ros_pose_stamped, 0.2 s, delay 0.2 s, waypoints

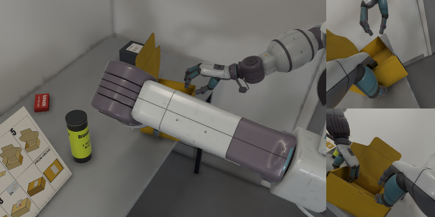R 604 -346 946, 53 10 -84, 82 18 54, 31, tips 21 32 153, 30 83 155, 5 84 154. L 665 -165 835, 9 -9 -99, -20 97 -11, 36, tips 21 -31 153, 30 -86 155, 6 -88 154. Base. Camera 204 752 1810, 33 -69 -65, -88 -47 4
right_pose: {position: {x: 0.6043, y: -0.3461, z: 0.9457}, orientation: {x: 0.606, y: 0.745, z: 0.213, w: 0.182}}
right_gripper: {position: 0.0310}
right_thumb: {thumb_x: 0.0211, thumb_y: 0.0323, thumb_z: 0.1531}
right_index: {index_x: 0.0299, index_y: 0.0835, index_z: 0.1549}
right_middle: {middle_x: 0.0055, middle_y: 0.0840, middle_z: 0.1541}
left_pose: {position: {x: 0.6647, y: -0.1653, z: 0.8346}, orientation: {x: -0.105, y: 0.992, z: -0.051, w: 0.040}}
left_gripper: {position: 0.0357}
left_thumb: {thumb_x: 0.0212, thumb_y: -0.0311, thumb_z: 0.1535}
left_index: {index_x: 0.0301, index_y: -0.0860, index_z: 0.1545}
left_middle: {middle_x: 0.0056, middle_y: -0.0884, middle_z: 0.1543}
base: {forward: 0.0000, left: 0.0000, turn_left: 0.000}

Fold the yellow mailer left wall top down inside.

right_pose: {position: {x: 0.6042, y: -0.3457, z: 0.9461}, orientation: {x: 0.607, y: 0.745, z: 0.212, w: 0.179}}
right_gripper: {position: 0.0304}
right_thumb: {thumb_x: 0.0214, thumb_y: 0.0329, thumb_z: 0.1529}
right_middle: {middle_x: 0.0057, middle_y: 0.0825, middle_z: 0.1543}
left_pose: {position: {x: 0.6636, y: -0.1590, z: 0.8346}, orientation: {x: -0.109, y: 0.991, z: -0.069, w: 0.043}}
left_gripper: {position: 0.0000}
left_thumb: {thumb_x: 0.0254, thumb_y: -0.0701, thumb_z: 0.1394}
left_index: {index_x: 0.0292, index_y: -0.0609, index_z: 0.1466}
left_middle: {middle_x: 0.0067, middle_y: -0.0733, middle_z: 0.1501}
base: {forward: -0.0003, left: -0.0003, turn_left: 0.000}
